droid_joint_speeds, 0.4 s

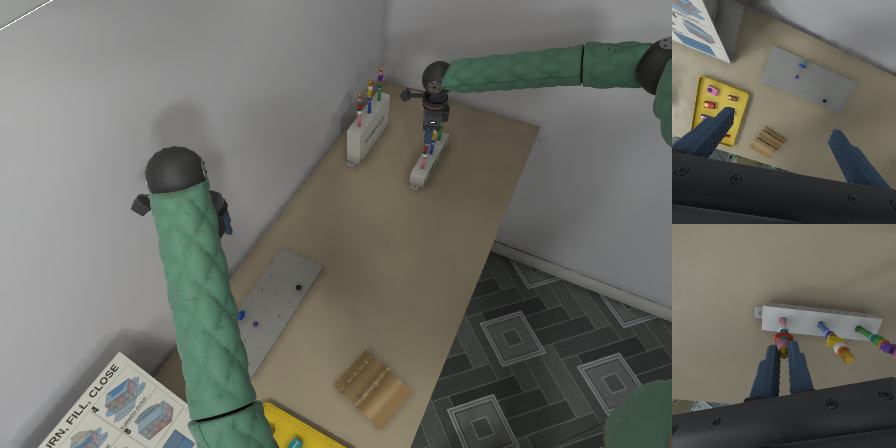R joints 63 87 -83 83 91 -70 166, 606 -858 172, 0 0 -100, 18 -98 0, 11. L joints 71 0 -52 70 56 -116 55, 889 -150 421, 0 0 -100, 0 -100 0, 110. Torso joints 836. Base. Camera 501 207 1123, 22 -56 -80, -94 -33 -2

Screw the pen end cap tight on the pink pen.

[0.00, 0.00, 0.00, -0.01, 0.01, -0.01, 0.00, 0.76, 0.00, 0.00, 0.00, 0.00, 0.00, 0.00, 0.00, 0.00, 0.000, 0.000, 0.000, 0.000]
